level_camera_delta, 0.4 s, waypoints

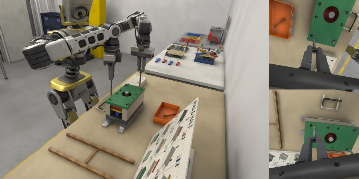R -87 337 742, 0 100 0, 8 0 100, 12. L 56 337 858, 0 100 0, -92 0 38, 11. Base. Camera 1436, 3 47 88, 100 -6 0

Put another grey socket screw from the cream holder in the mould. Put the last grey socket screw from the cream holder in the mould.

R497506493500501500488 L506506496500501500489 B500500500
